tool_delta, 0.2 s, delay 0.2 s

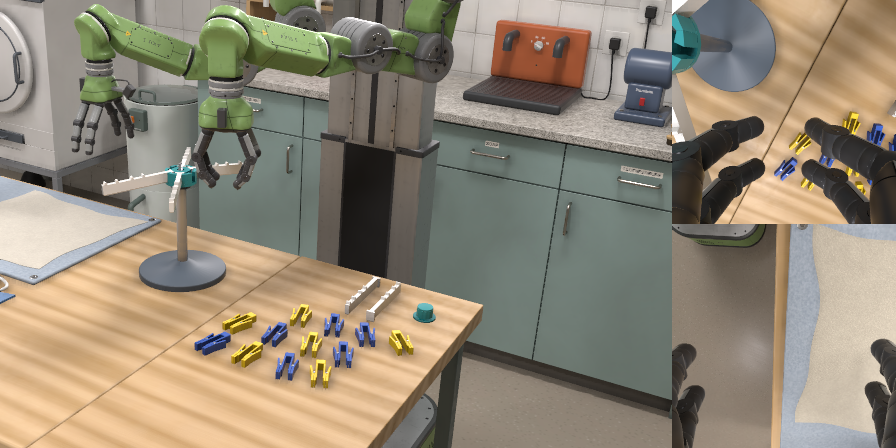R -497 577 1841, 0 100 0, -40 0 -91, 126, tips 18 -74 147, 18 74 147, -18 74 147, -18 -74 147. L -171 507 1427, 0 100 -2, 100 0 -6, 30, tips 18 23 147, 18 -23 147, -18 -23 147, -18 22 147. Base. Camera 741, 2 38 92, 100 -5 0

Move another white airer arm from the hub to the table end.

R500500500m500500500 L508417488500501486499t500501500i500500500m500500500r500500500 B500500500
